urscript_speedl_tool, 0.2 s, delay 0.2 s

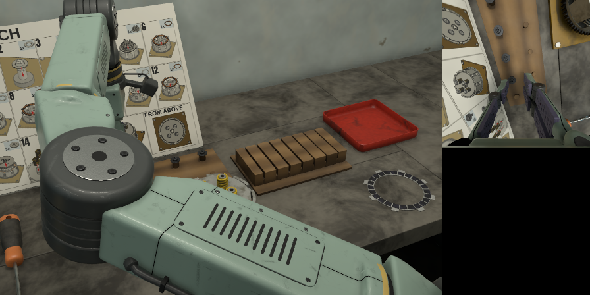R -197 461 655, 1 100 0, 15 0 -99, 29. Base. Camera 538, -1 57 82, 100 3 0

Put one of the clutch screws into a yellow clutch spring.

speedl(in_tool([-0.009, -0.006, 0.042, -0.02, 0.01, -0.02]), a=5)
rq_move(193)
set_base([0.000, 0.000, 0.00])
